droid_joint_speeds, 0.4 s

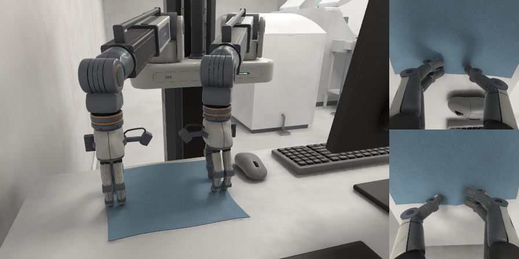R joints 19 83 217 0 -82 -19, 650 -371 757, 1 0 -100, 100 0 1, 38, tips 0 -28 146, 12 27 147, -12 27 146. L joints -28 83 268 0 -83 28, 654 -150 757, 0 0 -100, -100 0 0, 37, tips 0 28 145, 12 -26 146, -12 -26 146. Torso joints 575. Camera 1190 -343 1087, -91 24 -35, 26 97 0

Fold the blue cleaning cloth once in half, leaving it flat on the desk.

[0.00, 0.00, 0.000, 0.00, 0.00, 0.00, 0.79, 0.000, 0.017, -0.001, 0.000, -0.017, 0.001, 0.000, -0.014, 0.002, 0.00, 0.01, -0.001, 0.00, -0.01, 0.00, 0.78, 0.000, -0.016, -0.001, 0.000, 0.013, -0.001, 0.000, 0.013, -0.002, -0.001]
